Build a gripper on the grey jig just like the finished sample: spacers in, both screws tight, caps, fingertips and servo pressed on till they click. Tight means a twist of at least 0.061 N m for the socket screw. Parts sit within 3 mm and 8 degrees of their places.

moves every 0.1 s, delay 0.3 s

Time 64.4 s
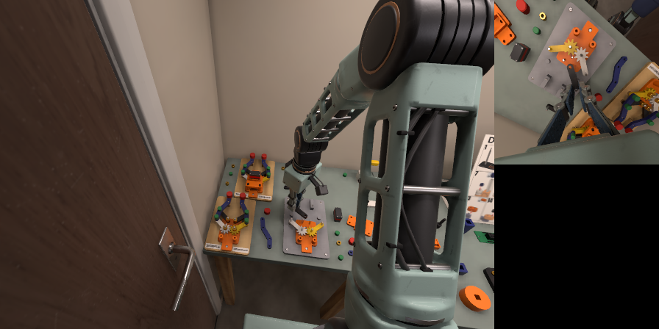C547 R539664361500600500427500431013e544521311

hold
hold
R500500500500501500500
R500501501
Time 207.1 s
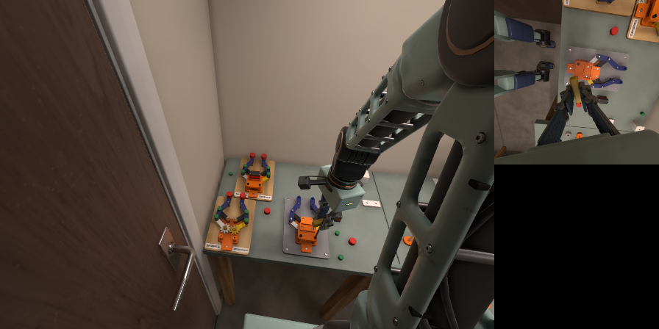C547 R554645334500600501474499597014e541504283

R500501500501508500500
R500501501500508500500
R500501501500508500500
R500502501500508500500
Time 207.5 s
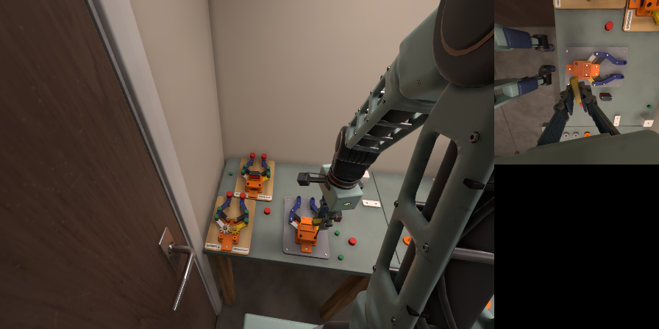C547 R554645334500600501487499599014e541504283

R500502500501508500500
R500501500501508500500
R500501501500508500500
R500501501500508500500
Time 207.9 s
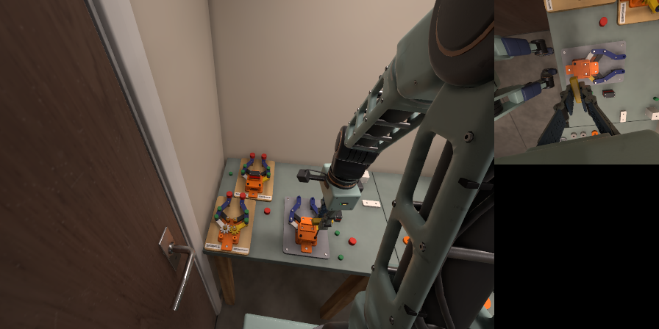C546 R554645335501600500498500600014e540504283

R500502501500508500500
R500502500501508500500
R500501500501508500500
R500501501500508500500
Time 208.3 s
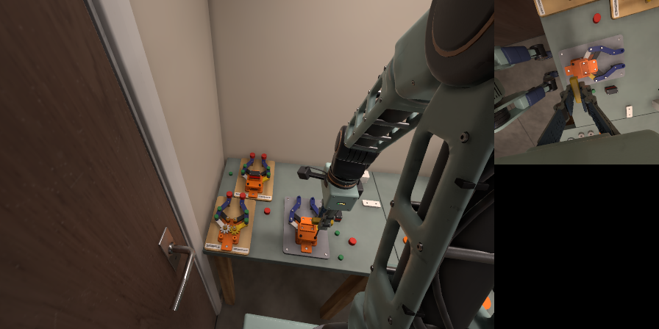C547 R554645334501600500512500599014e540504283

R500501501500508500500
R500502500501506500500
R500501500501503500500
hold
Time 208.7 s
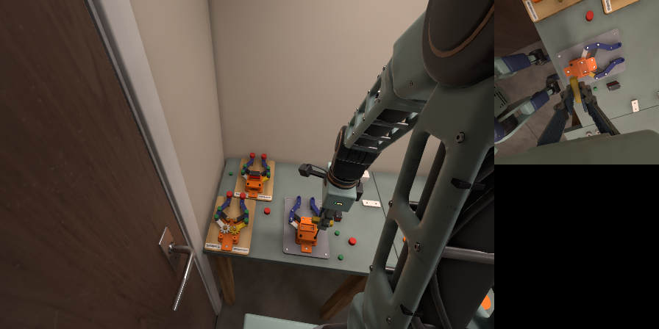C547 R554645335501600501522499598014e539504283

hold
R500499500
R500498500
R500497500
